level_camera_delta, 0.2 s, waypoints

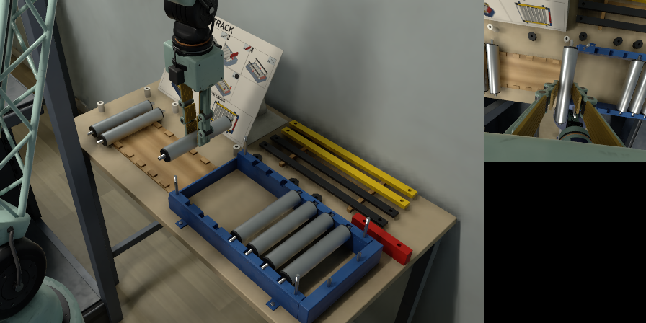R -111 818 1066, -2 100 1, 68 2 -73, 37. Camera 990, 0 65 76, 100 0 0

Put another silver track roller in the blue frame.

R540494459498500498491
